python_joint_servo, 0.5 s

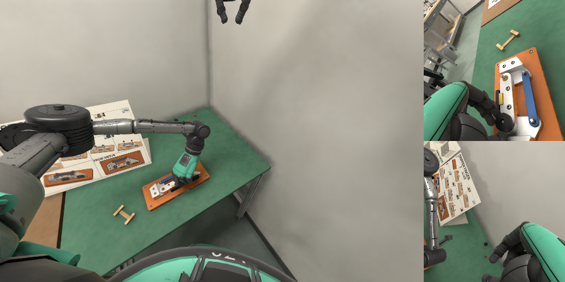R joints 116 13 -74 56 -66 86 158, 496 37 533, 0 0 -100, 26 97 0, 8, tips 15 31 125, 15 63 125, 6 43 74, -10 40 66, -21 39 59. L joints 77 36 -102 93 98 -101 -148, 350 168 52, -1 -2 -100, 90 -43 0, 18, tips 16 -33 124, 20 -69 126, 6 -62 125, -10 -43 57, -21 -42 52. Torso joints 359. Base. Camera 91 9 567, 68 12 -73, 17 -99 -1
right.servo_j([2.017, 0.223, -1.286, 0.985, -1.146, 1.505, 2.760])
right.gripper.move(0.008)
right.move_thumb(0.015, 0.031, 0.125)
right.move_index(0.015, 0.063, 0.125)
right.move_middle(0.006, 0.043, 0.074)
right.move_ring(-0.010, 0.040, 0.066)
right.move_little(-0.021, 0.039, 0.059)
left.servo_j([1.345, 0.626, -1.779, 1.615, 1.705, -1.757, -2.578])
left.gripper.move(0.018)
left.move_thumb(0.016, -0.033, 0.124)
left.move_index(0.020, -0.069, 0.126)
left.move_middle(0.006, -0.062, 0.125)
left.move_ring(-0.010, -0.043, 0.057)
left.move_little(-0.021, -0.042, 0.052)
torso.move(0.359)
base.move(0.000, 0.000, 0.000)

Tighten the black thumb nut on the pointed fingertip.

right.servo_j([2.016, 0.223, -1.286, 0.986, -1.146, 1.504, 2.761])
right.gripper.move(0.007)
right.move_ring(-0.010, 0.041, 0.065)
left.servo_j([1.377, 0.587, -1.844, 1.679, 1.528, -1.819, -2.835])
left.gripper.move(0.020)
left.move_thumb(0.015, -0.028, 0.125)
left.move_index(0.024, -0.062, 0.125)
left.move_middle(0.006, -0.064, 0.125)
left.move_ring(-0.010, -0.041, 0.062)
left.move_little(-0.021, -0.040, 0.056)
base.move(0.000, 0.000, 0.001)
